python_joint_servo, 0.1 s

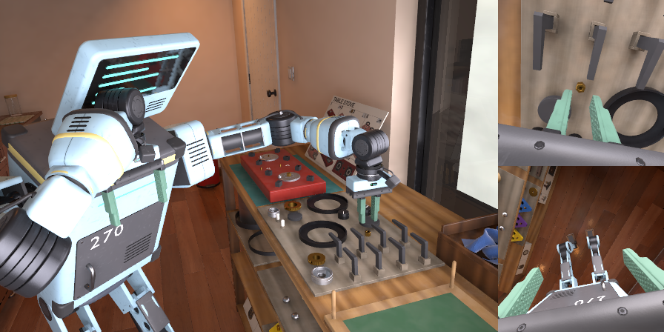R joints 127 16 -55 121 -60 115 -65, 291 -65 1150, 0 0 -100, 0 -100 0, 110. L joints -51 126 77 72 98 -89 -24, 580 447 966, 0 0 -100, -65 -76 0, 26. Torso joints 406. Base. Camera 929 -491 1479, -59 74 -33, 79 60 -8
right.servo_j([2.216, 0.286, -0.963, 2.112, -1.040, 2.015, -1.139])
right.gripper.move(0.110)
left.servo_j([-0.894, 2.193, 1.335, 1.254, 1.708, -1.552, -0.417])
left.gripper.move(0.026)
torso.move(0.406)
base.move(0.000, 0.000, 0.000)

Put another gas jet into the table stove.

left.servo_j([-0.905, 2.188, 1.330, 1.262, 1.705, -1.531, -0.414])
